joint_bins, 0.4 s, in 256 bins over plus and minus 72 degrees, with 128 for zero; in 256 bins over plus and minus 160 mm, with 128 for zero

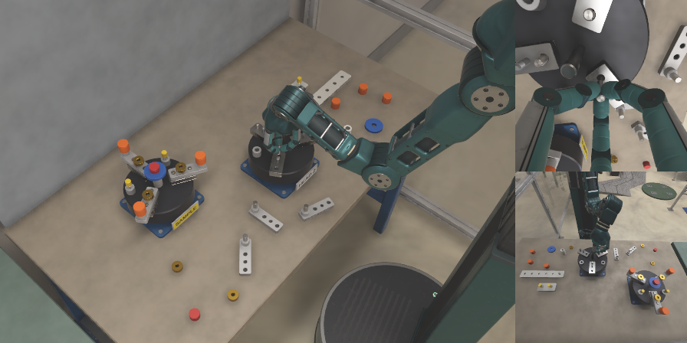R joints -9 17 109 -34 -100 -135, 487 1 144, 0 0 -100, -63 77 0, 4, tips 0 -10 152, 8 5 151, -10 6 152. Torso joints 751. Camera 120 824 1221, 28 -53 -80, -88 -48 1

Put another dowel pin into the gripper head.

128 127 126 128 131 130 1 128 128 128 128 127 129 128 128 129 128
